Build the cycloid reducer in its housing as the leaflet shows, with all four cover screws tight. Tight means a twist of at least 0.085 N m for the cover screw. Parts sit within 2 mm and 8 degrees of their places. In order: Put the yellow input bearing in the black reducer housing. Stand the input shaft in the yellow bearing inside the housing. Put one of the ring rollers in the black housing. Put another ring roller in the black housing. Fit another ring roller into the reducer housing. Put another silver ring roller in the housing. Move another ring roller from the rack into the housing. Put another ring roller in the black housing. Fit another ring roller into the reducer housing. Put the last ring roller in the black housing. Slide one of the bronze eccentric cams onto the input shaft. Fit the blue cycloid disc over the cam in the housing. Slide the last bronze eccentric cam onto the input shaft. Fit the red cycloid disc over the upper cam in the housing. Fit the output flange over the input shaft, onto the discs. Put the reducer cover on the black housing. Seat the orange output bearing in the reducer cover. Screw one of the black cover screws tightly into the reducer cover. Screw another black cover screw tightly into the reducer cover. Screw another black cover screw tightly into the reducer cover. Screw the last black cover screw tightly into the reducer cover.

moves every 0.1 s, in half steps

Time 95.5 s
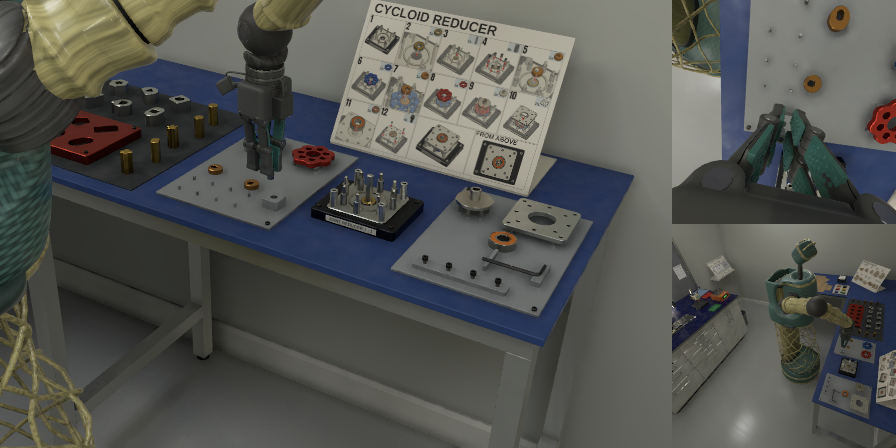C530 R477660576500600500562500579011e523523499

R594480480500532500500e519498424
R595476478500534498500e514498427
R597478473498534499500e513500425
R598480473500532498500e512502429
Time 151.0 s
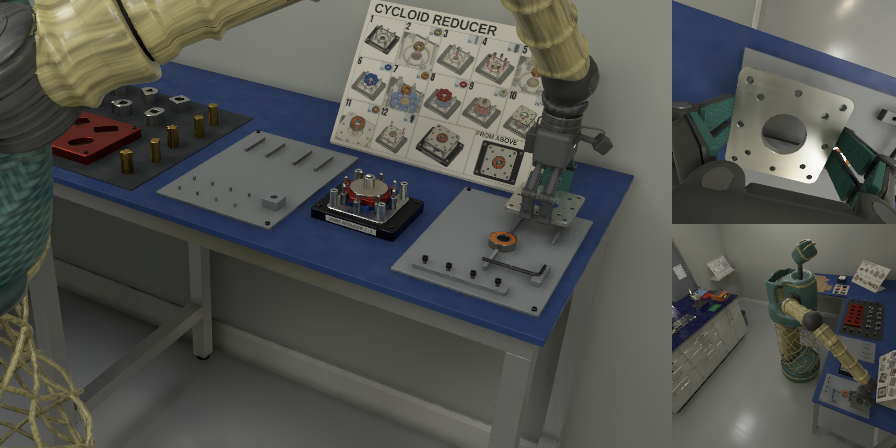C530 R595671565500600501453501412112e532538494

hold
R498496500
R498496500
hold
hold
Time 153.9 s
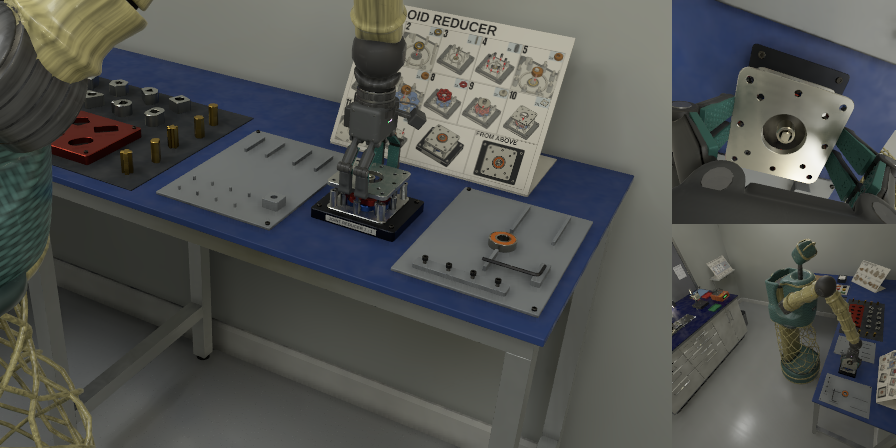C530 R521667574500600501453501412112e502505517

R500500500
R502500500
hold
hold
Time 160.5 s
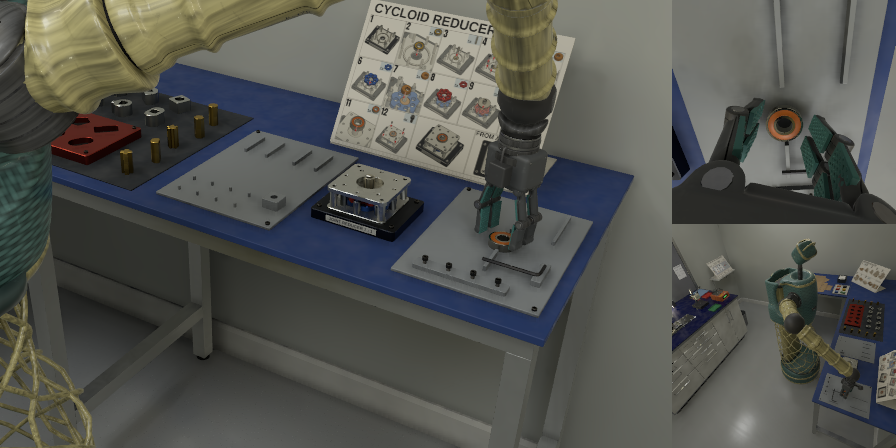C530 R575674549500600500566500425059e535536468

R498508500
R498504500
hold
R500500502500500500460
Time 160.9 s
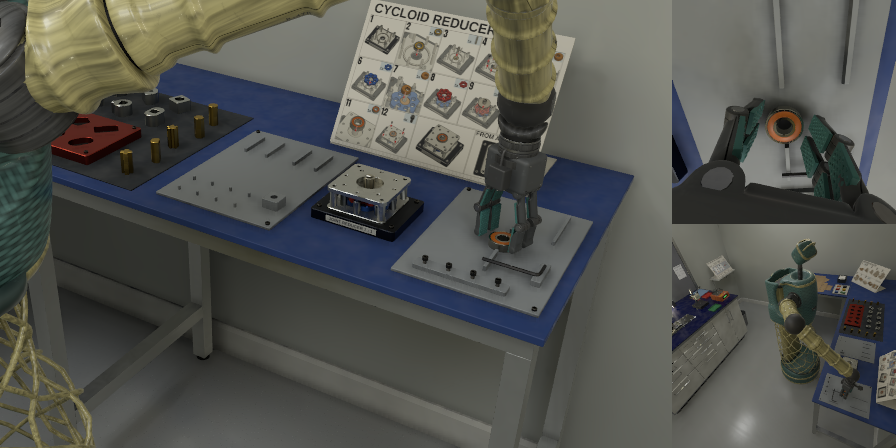C530 R575675549500600500566500425059e535537469

R500500502500500500460
R498500500500500500460
R498498500500500500460
R498498500500500500490
R500498500500500500490
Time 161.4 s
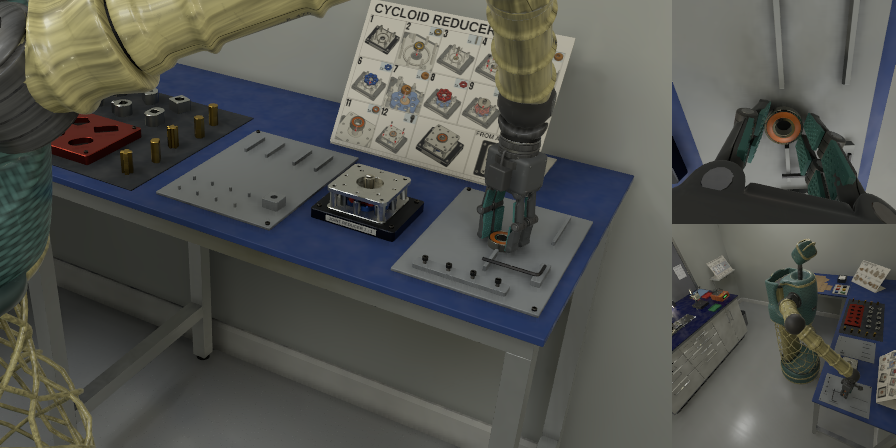C530 R576675549500600500566500425045e535537469

R500498500500500500490
hold
hold
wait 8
R498478500
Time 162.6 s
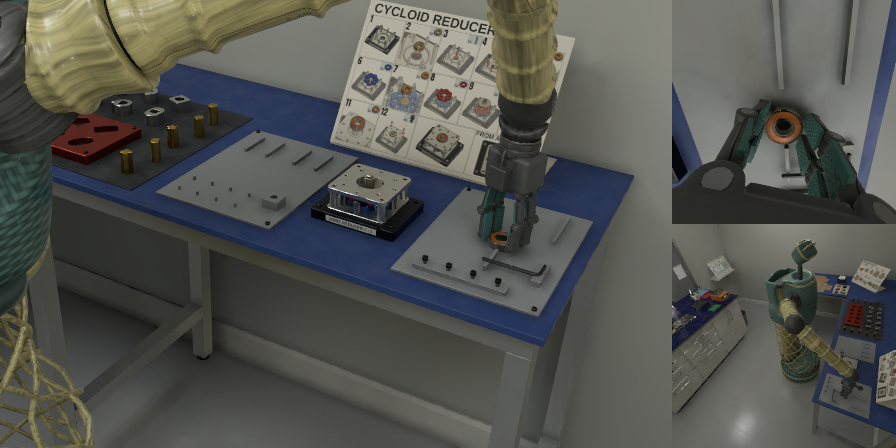C530 R576675549500600499566500425045e535537469

R499456502e492480481
R498442500
R498444499
R498466499500500500500
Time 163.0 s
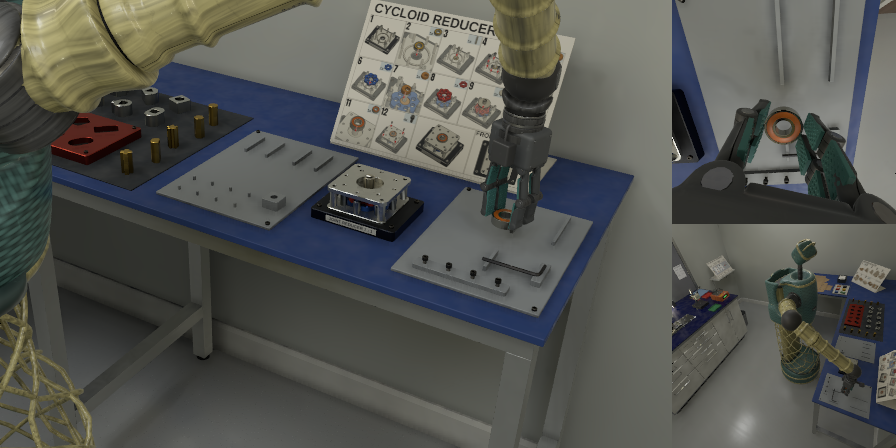C530 R576663549500600500566500425045e533531465

R498490500
hold
hold
R478494511
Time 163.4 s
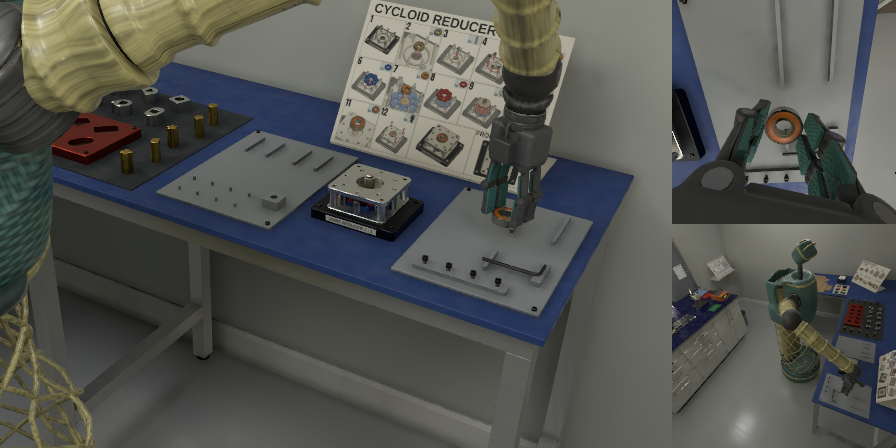C530 R575664549500600500566500425045e533531465

R454490521e493482512
R432484532e486472520
R418482537e482466527
R411480541e479462534
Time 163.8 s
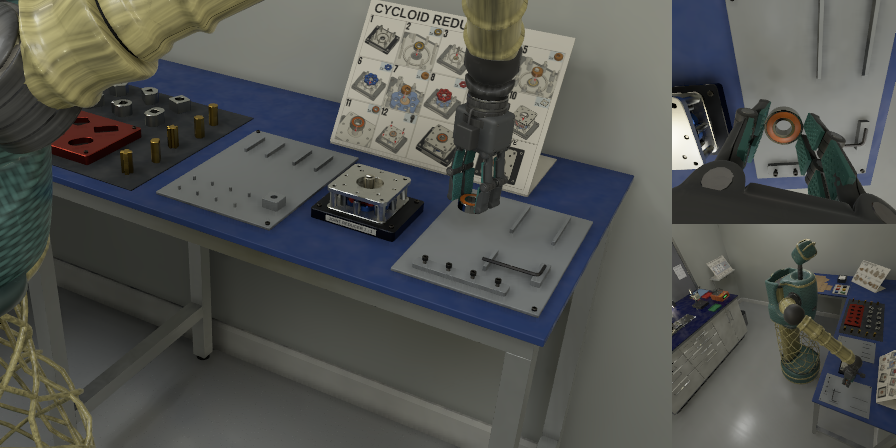C530 R560661556501600500566500425045e530525469

R410478544e478464538
R407480542e477464540
R409482542e475466541
R413480539500498500500e475468541
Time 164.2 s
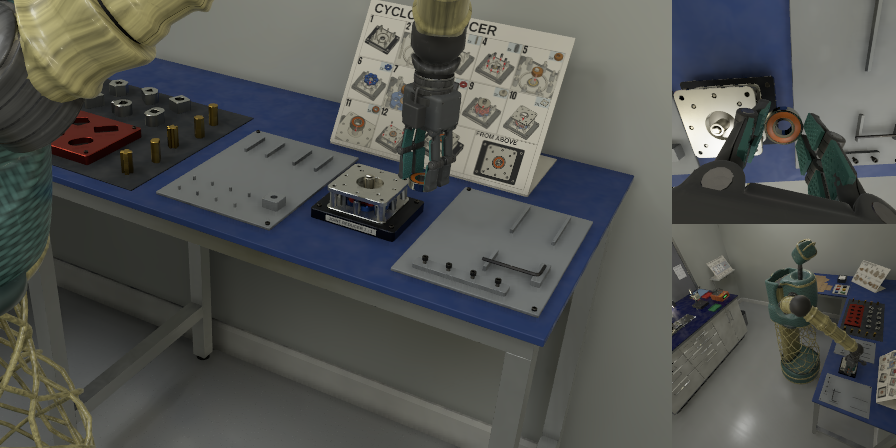C530 R540656565501600500566499425045e524516478

R416482538e475470541
R420486537e475474543
R432494532
R452508523
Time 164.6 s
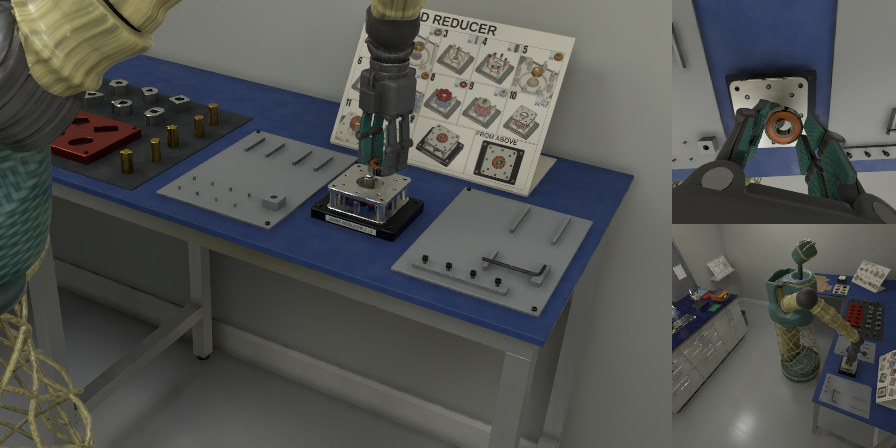C530 R524654572501600500567499425045e518510488

R469518515
R485514506
R496504501
hold
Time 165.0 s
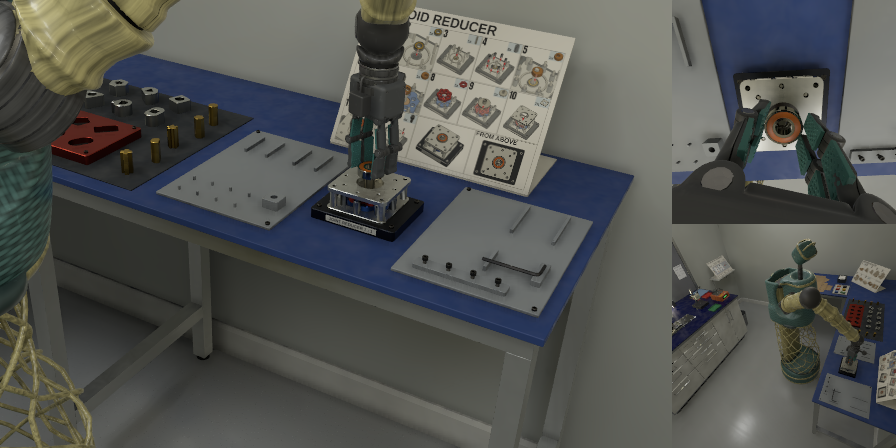C530 R521657573500600500566500425045e517510493

hold
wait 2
R500500500
hold
hold
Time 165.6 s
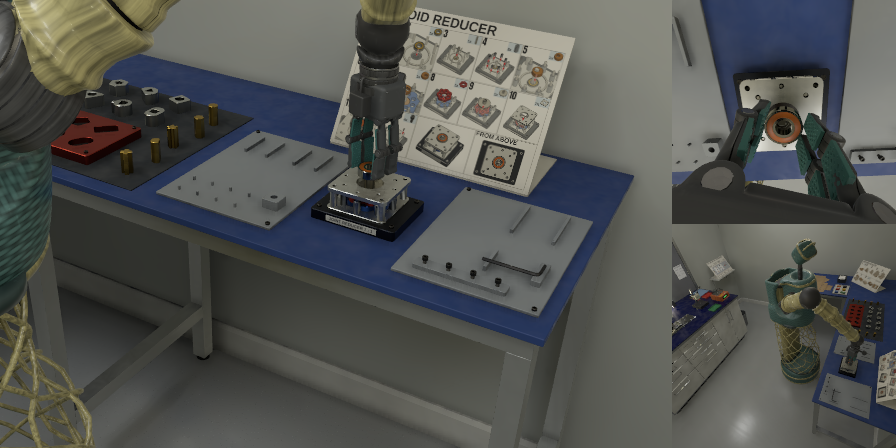C530 R521657573500600500566500425045e517510493

hold
R499502502
R499506502
R498508500
R498508500
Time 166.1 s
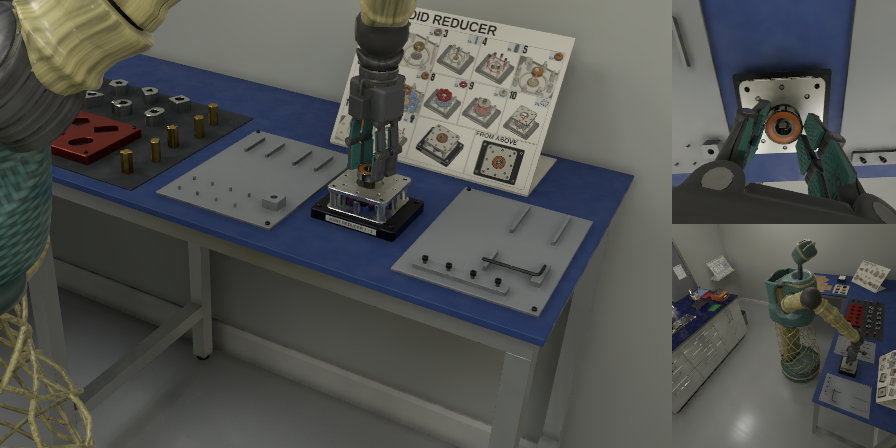C530 R521658574500600500566500425045e517511494

R498510500
R498512500
R498512500
R498510500
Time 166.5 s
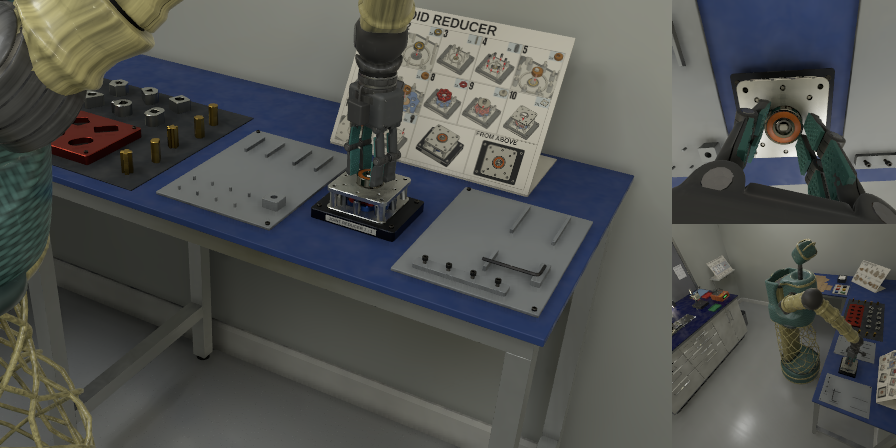C530 R521661574500600500566500425045e517512496

hold
hold
R498502499
hold
